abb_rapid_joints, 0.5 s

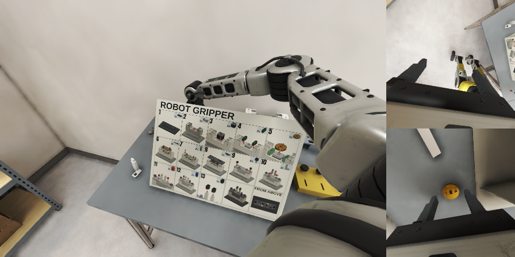R joints 88 42 -114 69 -82 66 -17, 532 -309 40, 0 0 -100, -68 73 0, 64. L joints 148 72 -113 121 122 -108 51, 299 300 362, 0 0 -100, 0 -100 0, 110. Torso joints 477. Base. Head -31 41. Camera 112 -44 508, 64 -39 -66, -52 -85 0
T_ROB_R: MoveAbsJ [87.8,41.5,-113.7,68.5,-82.0,66.0,-17.1], vmax, fine, tool0;
T_ROB_R: g_MoveTo 64.0;
T_ROB_L: MoveAbsJ [147.9,71.8,-113.3,121.1,121.8,-108.3,50.9], vmax, fine, tool0;
T_ROB_L: g_MoveTo 110.0;
Set_torso [477.0];
Set_base [0.0,0.0,0.0];
Set_head [-31.4,41.2];

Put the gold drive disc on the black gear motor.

T_ROB_R: MoveAbsJ [85.2,40.6,-113.7,66.7,-82.4,63.8,-17.6], vmax, fine, tool0;
